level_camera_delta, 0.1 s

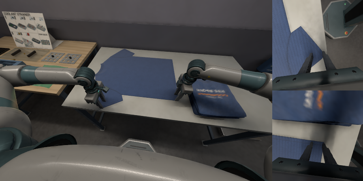R 291 555 348, 0 100 0, -14 0 -99, 40. L -229 555 291, 0 100 0, -14 0 -99, 41. Base. Camera 569, 0 81 59, 100 0 0

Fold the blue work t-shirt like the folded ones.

R501502500500500500501 L500501501500500500497 B500500500
